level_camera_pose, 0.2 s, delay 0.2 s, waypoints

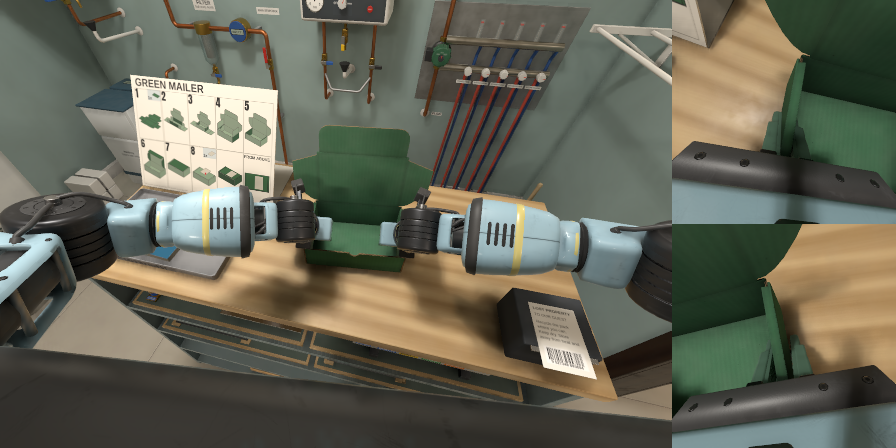R 155 531 420, 6 82 57, 99 0 -12, 19. L -58 530 444, 6 82 58, 99 0 -11, 9. Base. Head 6 49. Camera 1414, 0 75 66, 100 0 0
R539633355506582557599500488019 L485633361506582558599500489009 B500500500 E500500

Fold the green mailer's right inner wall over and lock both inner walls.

R538618350508581559599500488029 L486635361507580560599501488005
